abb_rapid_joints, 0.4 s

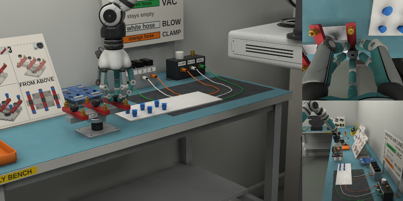R joints -41 44 98 1 38 -167, 477 372 981, 0 1 -100, -89 -46 0, 30, tips 0 -23 147, 22 -8 146, 14 19 146, -13 19 147, -22 -8 147. Torso joints 833. Camera -722 1301 1399, 71 -64 -28, -67 -74 -3
MoveAbsJ [-41.4,44.0,97.6,0.7,38.1,-166.6], vmax, fine, tool0;
g_MoveTo 30.4;
Set_thumb [0.0,-23.1,146.7];
Set_index [22.3,-7.6,146.2];
Set_middle [13.9,18.8,146.4];
Set_ring [-13.4,18.9,146.6];
Set_little [-22.3,-7.5,146.8];
Set_torso [833.2];

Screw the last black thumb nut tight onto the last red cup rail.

MoveAbsJ [-41.5,44.0,97.6,0.6,38.2,-151.0], vmax, fine, tool0;
g_MoveTo 7.1;
Set_thumb [0.0,-17.8,146.4];
Set_index [16.5,-5.5,146.3];
Set_middle [9.5,12.9,146.6];
Set_ring [-8.9,11.8,146.8];
Set_little [-14.2,-4.5,147.0];
